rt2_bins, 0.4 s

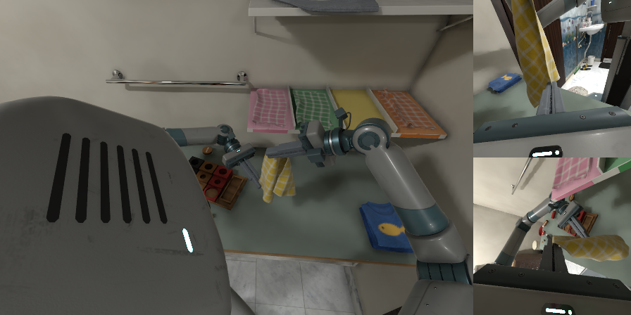R 514 94 385, -15 83 -53, 30 -47 -83, 2. L 532 135 184, -31 -90 -30, -94 34 -3, 2. Base. Camera 83 -110 834, 56 44 -71, 59 -80 -3

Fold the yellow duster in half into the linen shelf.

0 121 110 126 127 129 118 249 131 113 129 138 109 147 255 128 128 128
